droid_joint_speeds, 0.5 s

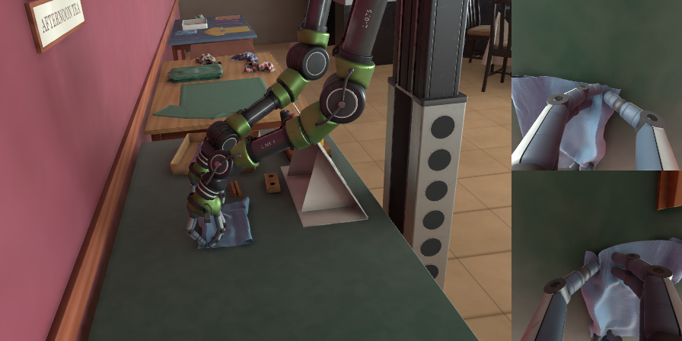R joints -20 8 58 -25 -30 -143, 514 -89 17, -1 0 -100, -100 -1 1, 17, tips 0 -5 146, 12 29 147, -12 28 146. L joints -18 7 58 -24 -31 -144, 512 105 15, -2 1 -100, 100 2 -2, 9, tips 0 19 143, 12 -1 145, -12 -13 145. Torso joints 840. Base. Camera 451 1231 743, -7 -90 -42, -99 11 -7

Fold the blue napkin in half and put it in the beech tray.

[0.00, 0.00, -0.01, 0.00, 0.00, 0.00, 1.00, 0.000, 0.010, -0.007, 0.000, -0.015, -0.002, 0.000, -0.014, -0.004, 0.00, 0.00, -0.01, 0.00, 0.00, 0.00, 1.00, 0.000, -0.004, 0.000, 0.000, 0.005, 0.000, 0.000, 0.005, 0.000, 0.000, 0.000, 0.000, 0.000]
